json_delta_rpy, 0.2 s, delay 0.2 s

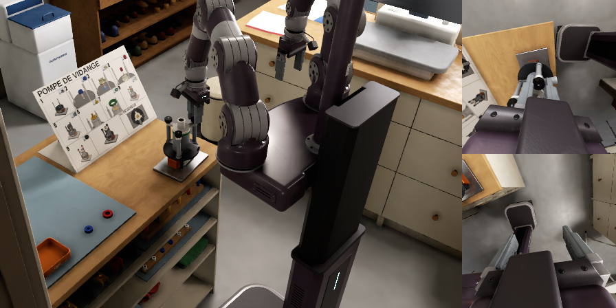R 278 -308 310, 0 0 -100, 0 -100 0, 94. L 430 -18 178, 0 -1 -100, -98 17 0, 24. Base. Camera -577 998 1159, 50 -60 -62, -74 -67 6

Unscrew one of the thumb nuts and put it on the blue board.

{"left": {"position": {"x": -0.4, "y": 0.0, "z": 0.8}, "rotation": {"roll": -0.4, "pitch": -0.2, "yaw": 24.2}, "grip": 0.00}}
